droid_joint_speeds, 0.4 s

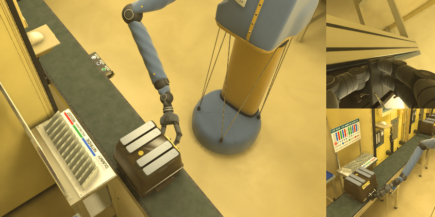R joints 54 37 -109 97 23 -13 -7, 753 48 32, 60 72 -35, -62 69 37, 10, tips 0 -23 177, 15 4 175, -15 13 179. Torso joints 855. Base. Camera 1495 618 1811, -41 -36 -84, -68 74 2

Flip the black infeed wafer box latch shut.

[0.10, 0.05, 0.07, 0.06, -0.40, 0.02, 0.50, 1.00, 0.000, 0.000, 0.000, 0.000, 0.000, 0.000, 0.000, 0.000, 0.000, -0.002, 0.000, 0.000, 0.000]
